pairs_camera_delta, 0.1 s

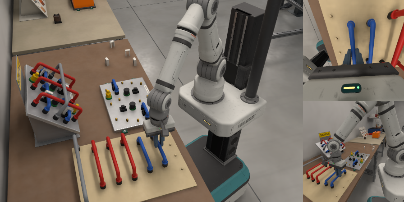R 28 166 1234, 0 77 64, -95 20 -23, 12. Base. Camera 978, 0 -77 -64

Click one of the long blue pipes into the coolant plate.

position x=-6 y=-44 z=-8 rotation rx=-0.1 ry=+0.0 rz=+0.0 grip=-12 | base forward=+0 left=+0 turn_left=+0.0
